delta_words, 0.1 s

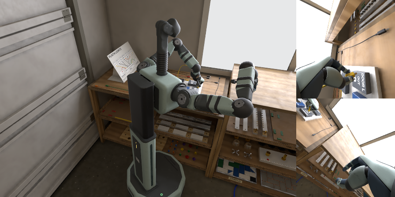R 584 673 953, 14 99 -10, 57 0 82, 14, tips 13 21 104, 13 58 105, 6 37 62, -9 34 55. L 394 874 1381, -16 94 30, -86 2 -51, 1, tips 14 -30 104, 13 -49 106, 5 -38 52, -9 -37 46. Base. Camera 996, -2 58 81, 100 3 0

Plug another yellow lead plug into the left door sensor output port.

R right 0 open 1t500500500i499500500m500500500r500501500 L left 2 down 4 away 28 tipaway 7 cw 1 tipleft 4 close 1t502481493i504519492m500500501r500500500 B500500500
